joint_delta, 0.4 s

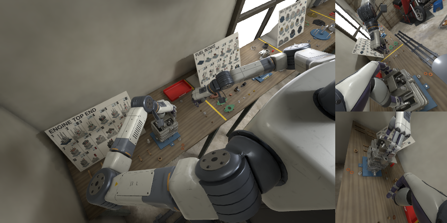R joints 48 49 -87 112 39 -40 23, 433 -103 172, 0 0 -100, 61 79 0, 0, tips 8 53 120, 18 43 121, 6 46 65, -10 43 56, -22 42 51. L joints 39 43 -60 103 79 -61 -46, 448 103 212, 1 0 -100, -1 100 0, 73, tips 15 -4 124, 23 -92 125, 6 -92 125, -10 -43 56, -22 -42 51. Torso joints 939. Base. Camera 88 344 950, 44 -31 -84, -58 -82 0

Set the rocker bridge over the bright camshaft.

Rt508508497i501494497m500499499r500499501l500500500 L500498500499500500500509t500505500i500496500m500496500r500501500l501501500 B500500500
